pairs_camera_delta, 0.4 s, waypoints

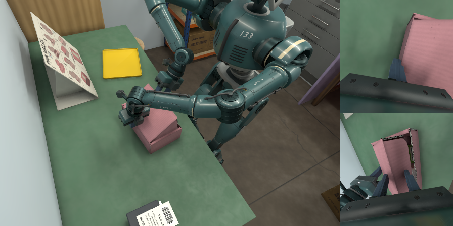R -49 -62 912, -50 74 46, 66 -2 75, 43. L -158 48 906, -23 48 84, 81 -38 44, 0. Base. Camera 823, 7 -61 -79

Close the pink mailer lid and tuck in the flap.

R: position x=-1 y=+1 z=+0 rotation rx=-0.5 ry=-0.6 rz=+0.2 grip=-1 | L: position x=+2 y=-2 z=+2 rotation rx=+0.2 ry=+0.3 rz=+0.0
